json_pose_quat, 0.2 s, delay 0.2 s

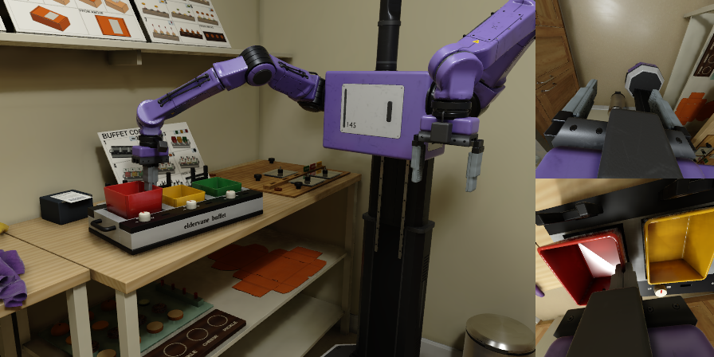R 586 -454 137, 7 0 -100, -100 2 -7, 5. L 441 340 270, 0 0 -100, 0 -100 0, 94. Base. Camera 1288 642 472, -72 -65 -24, -67 74 1
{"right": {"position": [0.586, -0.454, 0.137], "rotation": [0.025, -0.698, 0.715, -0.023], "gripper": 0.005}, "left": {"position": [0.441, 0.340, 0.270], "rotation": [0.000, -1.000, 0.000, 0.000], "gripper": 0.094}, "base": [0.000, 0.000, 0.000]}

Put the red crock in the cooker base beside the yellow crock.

{"right": {"position": [0.586, -0.454, 0.098], "rotation": [0.028, -0.698, 0.715, -0.026], "gripper": 0.000}}
